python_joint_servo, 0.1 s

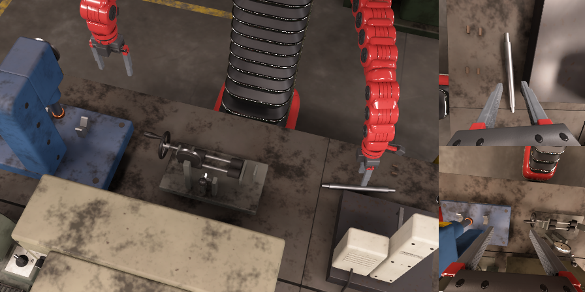R joints 60 36 -26 4 17 -39 -1, 644 -344 1218, 0 0 -100, 0 100 0, 80. L joints 64 28 -23 -3 -8 -21 -92, 634 470 929, 13 9 -99, 96 22 15, 41. Torso joints 817. Camera 1424 193 2312, -48 -13 -87, -27 96 1
right.servo_j([1.039, 0.635, -0.451, 0.074, 0.296, -0.685, -0.024])
right.gripper.move(0.080)
left.servo_j([1.114, 0.489, -0.400, -0.060, -0.132, -0.368, -1.612])
left.gripper.move(0.041)
torso.move(0.817)

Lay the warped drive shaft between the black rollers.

right.servo_j([1.040, 0.635, -0.451, 0.074, 0.296, -0.686, -0.024])
left.servo_j([1.074, 0.476, -0.371, -0.064, -0.169, -0.347, -1.616])
left.gripper.move(0.044)
